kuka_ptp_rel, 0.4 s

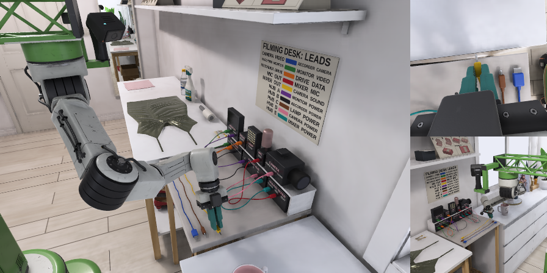R joints 80 78 -123 119 45 -87 139, 704 -274 843, 2 -42 -91, -100 -5 0, 11. Torso joints 460. Base. Camera 473 -799 1492, 30 82 -48, 94 -35 -1

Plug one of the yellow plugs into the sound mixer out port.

PTP_REL {A1 2.19, A2 4.33, A3 -0.23, A4 -6.47, A5 0.20, A6 11.90, A7 -16.74}
GRIP(0.0)
SET_torso({t1 2.6})
